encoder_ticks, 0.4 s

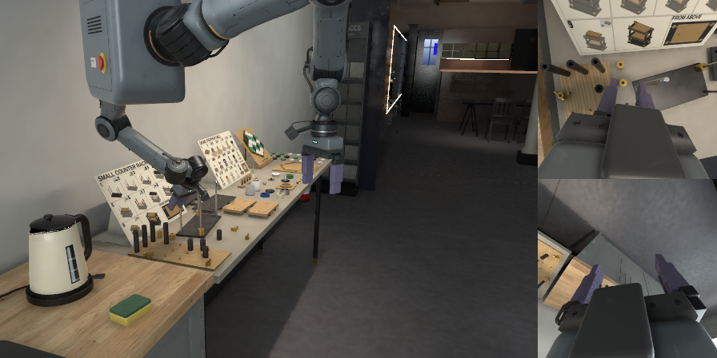R joints -44 118 20 130 -57 -1 145, 336 -364 396, 0 0 -100, 0 -100 0, 94. L joints -2 39 -55 96 58 -104 105, 245 372 141, -20 54 -82, 94 35 0, 35. Torso joints 785. Base. Camera -364 -1148 690, 55 79 -26, 83 -56 2
1544,3389,2275,3523,1405,2032,3694,94,2029,2493,1421,3142,2706,868,3244,35,785,0,0,2048

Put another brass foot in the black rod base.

1543,3389,2275,3523,1406,2032,3693,94,1986,2317,1584,2928,2696,1021,3173,45,786,0,0,2048
